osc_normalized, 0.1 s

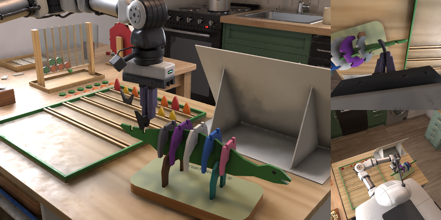R 558 -327 162, 0 0 -100, -9 100 0, 5. Base. Camera -56 -838 487, 74 56 -37, 60 -80 0

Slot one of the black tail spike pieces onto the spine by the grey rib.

[0.001, 0.000, -0.010, 0.000, 0.000, 0.000, 1.00, 0.000, 0.000, 0.000]
